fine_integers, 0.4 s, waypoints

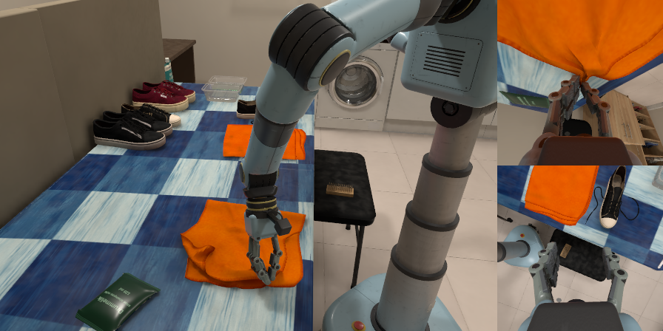R 620 -190 1048, 18 39 -90, 94 -35 3, 75. L 47 579 788, -36 15 -92, -26 -96 -5, 3. Camera -406 967 1391, 70 -52 -49, -59 -81 1
62015,-19024,104817,-23419,-16429,-5554,7465,4698,57924,78810,-29561,3811,5825,252

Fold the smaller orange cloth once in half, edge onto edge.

61982,-19030,104833,-23411,-16430,-5558,7465,7132,53883,81993,-28693,1504,6073,1
